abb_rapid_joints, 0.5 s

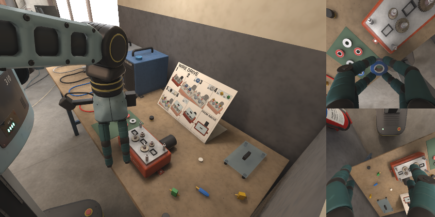R joints -19 147 40 117 -39 74 139, 379 -158 1150, 0 0 -100, 0 100 0, 112, tips 19 -66 131, 19 66 131, -19 66 131, -19 -66 131. L joints 86 50 -89 120 -94 90 -41, 398 152 974, 0 1 -100, -37 -93 -1, 12, tips 19 12 130, 19 -17 130, -19 -17 130, -19 10 130. Torso joints 727. Base. Camera 388 -466 1456, 27 76 -58, 95 -29 6
T_ROB_R: MoveAbsJ [-18.8,146.6,40.0,116.6,-39.1,74.0,139.0], vmax, fine, tool0;
T_ROB_R: g_MoveTo 111.7;
T_ROB_R: Set_thumb [18.6,-65.8,131.2];
T_ROB_R: Set_index [18.6,65.7,131.2];
T_ROB_R: Set_middle [-18.6,65.7,131.2];
T_ROB_R: Set_ring [-18.6,-65.7,131.2];
T_ROB_L: MoveAbsJ [85.7,50.0,-89.2,120.5,-93.7,89.7,-41.4], vmax, fine, tool0;
T_ROB_L: g_MoveTo 12.0;
T_ROB_L: Set_thumb [18.7,11.6,129.7];
T_ROB_L: Set_index [18.6,-16.5,129.7];
T_ROB_L: Set_middle [-18.6,-17.0,129.6];
T_ROB_L: Set_ring [-18.6,10.1,130.5];
Set_torso [727.2];
Set_base [0.0,0.0,0.0];

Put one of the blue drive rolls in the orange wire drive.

T_ROB_L: MoveAbsJ [85.5,38.3,-88.2,111.9,-93.8,90.6,-15.2], vmax, fine, tool0;
T_ROB_L: g_MoveTo 0.0;
T_ROB_L: Set_thumb [17.9,1.6,125.5];
T_ROB_L: Set_index [19.6,4.2,119.9];
T_ROB_L: Set_middle [-17.6,1.6,120.9];
T_ROB_L: Set_ring [-17.6,-12.9,117.5];
